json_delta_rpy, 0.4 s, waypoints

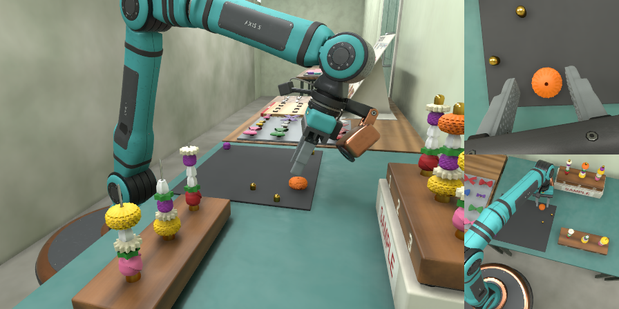R 615 -342 62, -38 1 -93, 2 100 0, 50. Camera 583 -982 301, -15 93 -32, 99 15 -4

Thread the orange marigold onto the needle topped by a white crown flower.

{"arm": {"position": {"x": 5.5, "y": 2.3, "z": -32.1}, "rotation": {"roll": 0.1, "pitch": 0.1, "yaw": 0.5}}}
